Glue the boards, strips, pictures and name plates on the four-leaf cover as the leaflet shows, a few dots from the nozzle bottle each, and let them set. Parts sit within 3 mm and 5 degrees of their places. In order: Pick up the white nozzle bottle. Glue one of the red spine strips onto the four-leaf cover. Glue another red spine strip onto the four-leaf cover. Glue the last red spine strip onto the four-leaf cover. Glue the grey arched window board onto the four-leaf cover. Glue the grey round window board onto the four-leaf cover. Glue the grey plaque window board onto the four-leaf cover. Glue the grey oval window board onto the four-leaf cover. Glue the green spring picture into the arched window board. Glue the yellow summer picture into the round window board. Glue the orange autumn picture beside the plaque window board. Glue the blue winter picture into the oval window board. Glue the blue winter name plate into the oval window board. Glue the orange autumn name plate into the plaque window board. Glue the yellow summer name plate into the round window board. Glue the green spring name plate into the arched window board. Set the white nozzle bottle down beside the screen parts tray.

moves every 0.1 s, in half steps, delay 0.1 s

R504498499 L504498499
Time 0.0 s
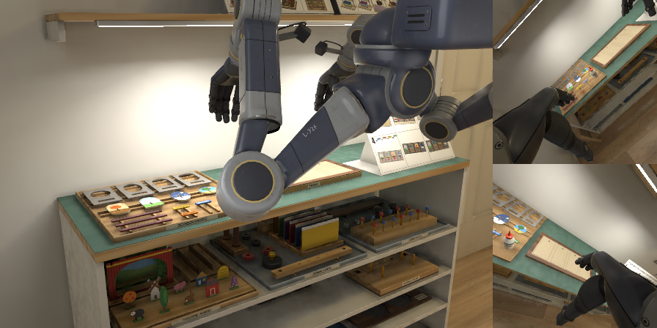C516 R559552569500600500462500593096t515488623i521606624m504606625r487607622l472604602e626554541 L499542481500600500538500407096t515512623i521394624m504394625r487393622l472396602e502554413

B502500501
B509500503
B518499506
B527499508
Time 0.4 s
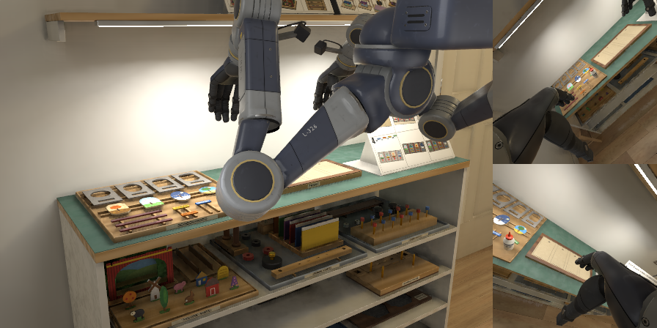C516 R558551570500600500462500592096t515488623i521606624m504606625r487607622l472604602e625554543 L499542481500600500538500408096t515512623i521394624m504394625r487393622l472396602e502554414

R499504507 B535498511
B542498513
B547498515
B551499516
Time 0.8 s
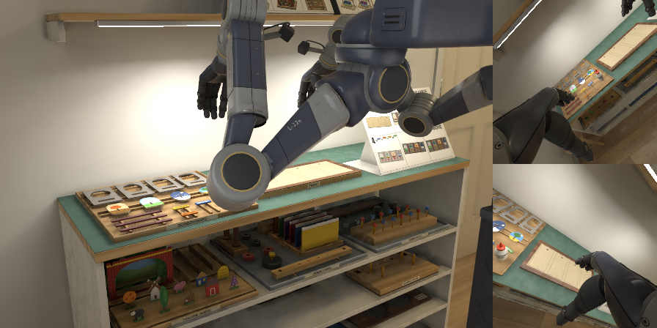C516 R546552587500600500458500591096t515488623i521606624m504606625r487607622l472604602e614554562 L490542495500600500542500409096t515512623i521394624m504394625r487393622l472396602e496554428

B554498517
B555498517
B555498518
B554499517
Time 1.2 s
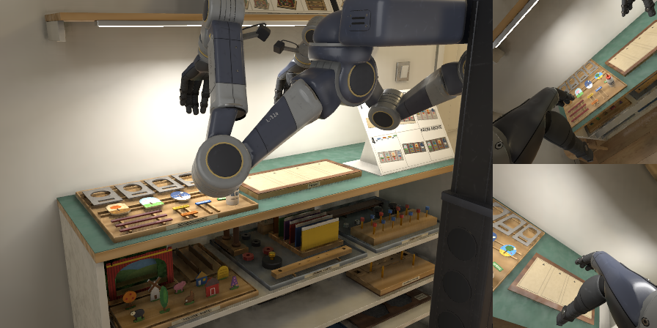C516 R531552603500600500454500589096t515488623i521606624m504606625r487607622l472604602e603554578 L480542509500600500546500411096t515512623i521394624m504394625r487393622l472396602e491554440

B552498516
B547498515
L503498497 B541498513
B535499511
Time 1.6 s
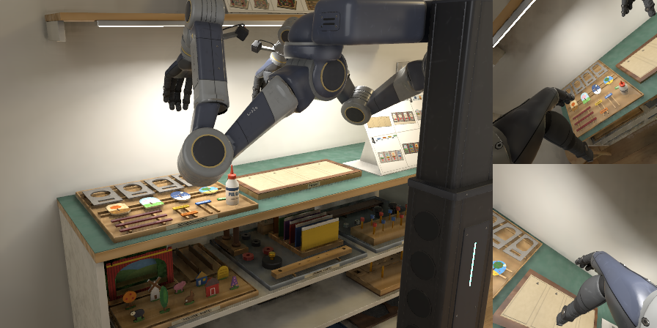C516 R514552621500600500449501586096t515488623i521606624m504606625r487607622l472604602e585554603 L468542525500600500551500414096t515512623i521394624m504394625r487393622l472396602e482554457

B527499509
B519499506
B510499503
hold
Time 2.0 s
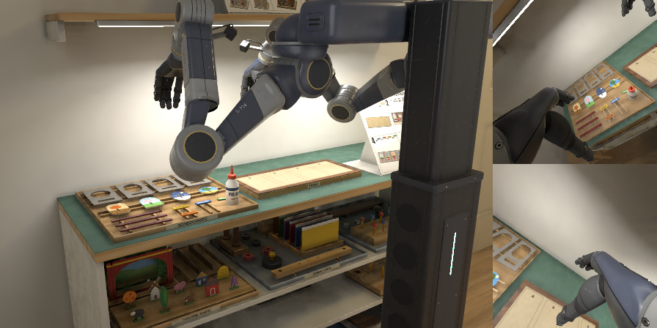C516 R508552627500600500447500585096t515488623i521606624m504606625r487607622l472604602e579554610 L464542530500600500553500415096t515512623i521394624m504394625r487393622l472396602e479554462

hold
hold
hold
hold
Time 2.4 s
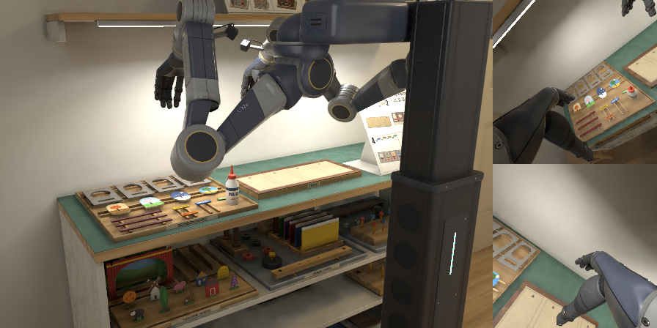C516 R508552626500600500447500585096t515488623i521606624m504606625r487607622l472604602e579554610 L464542529500600500553500415096t515512623i521394624m504394625r487393622l472396602e478554463

hold
hold
hold
hold
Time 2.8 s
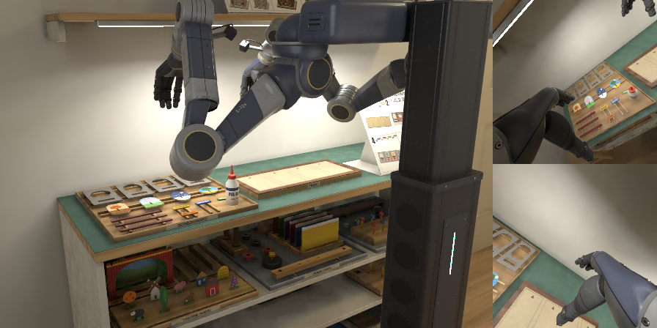C516 R508552627500600500447500585096t515488623i521606624m504606625r487607622l472604602e579554610 L464542530500600500553500415096t515512623i521394624m504394625r487393622l472396602e478554463

Rr500499500
Ri501500500m501500500r500480501l501492504
Ri502500500m502500500r501448487l503463506
Rr502437457l507439486
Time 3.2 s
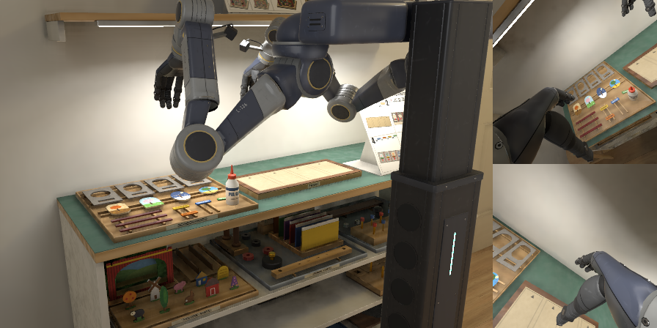C516 R508552627500600500447500585096t515488623i522605624m505606625r488584622l473593607e579554610 L464542530500600500553500415096t515512623i521394624m504394625r487393622l472396602e478554463

Ri502500500r502456447l507444457
Rr502484459l505472452
Rr501498486l501496471
Rr500500498l500501493
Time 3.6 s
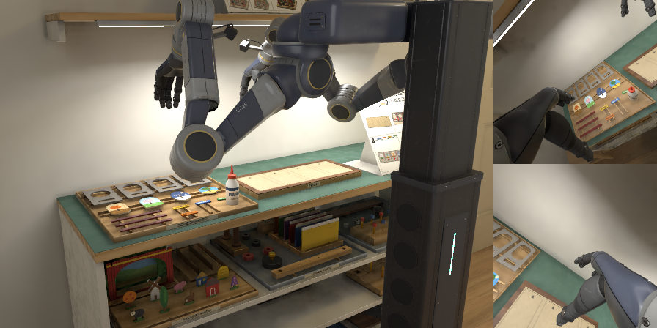C516 R508552626500600500447500585096t515488623i524605624m506606625r490540569l479539562e579554610 L464542529500600500553500415096t515512623i521394624m504394625r487393622l472396602e478554463

Rr500500498l500500498
Rr500501496l500500498 Li499500500m500507500r500502500
Rl500500498 Li497500500m500533494r500520501l501508504
Li495500500m501556473r501552487l503537506
Li495500500m502552456r502563458l507561486
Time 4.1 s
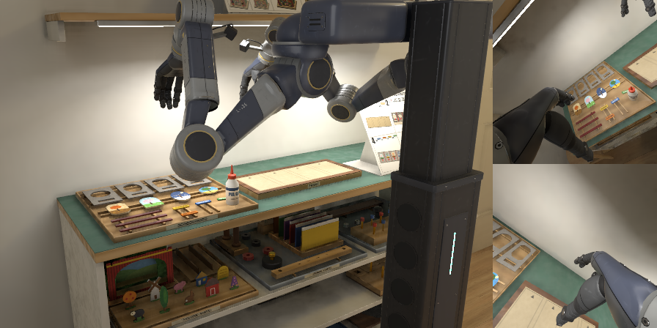C516 R508552627500600500447500585096t515488623i524605624m506606625r490540566l479539560e579554610 L464542529500600500553500415096t515512623i520394624m504404625r487398622l472397603e478554463

Lm502529460r502544447l507556457
Lm501509477r502516459l505528452
Lm501503492r501502485l501504471
Lm500501494r500500498l500499493
